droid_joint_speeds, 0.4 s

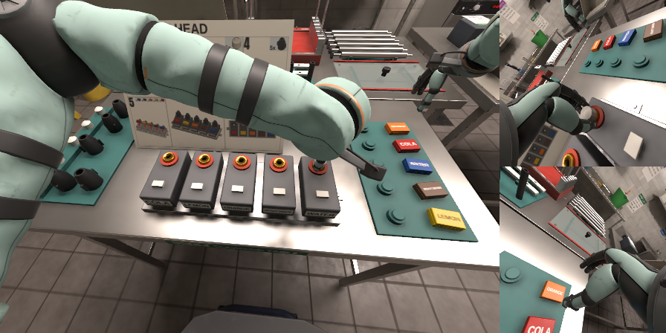R joints 99 78 -75 83 95 -76 70, 678 -371 116, 0 0 -100, 96 -26 0, 59, tips 13 3 105, 18 75 105, 4 75 105. L joints 125 30 -90 104 90 -78 109, 488 -112 85, 0 -1 -100, -91 40 -1, 21, tips 13 -22 105, 18 -56 106, 4 -54 105. Torso joints 132. Base. Head 5 37. Camera 225 6 407, 59 7 -80, 9 -100 -3

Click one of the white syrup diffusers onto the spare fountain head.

[0.00, 0.00, 0.00, 0.00, 0.00, 0.00, 0.00, 0.26, 0.000, 0.000, 0.000, 0.000, 0.000, 0.000, 0.000, 0.000, 0.000, 0.09, 0.08, 0.06, 0.01, 0.15, -0.04, -0.08, 0.58, 0.001, 0.022, 0.001, 0.001, -0.024, 0.001, 0.000, -0.024, 0.000, 0.000, 0.000, 0.000, 0.000, 0.00, 0.00]
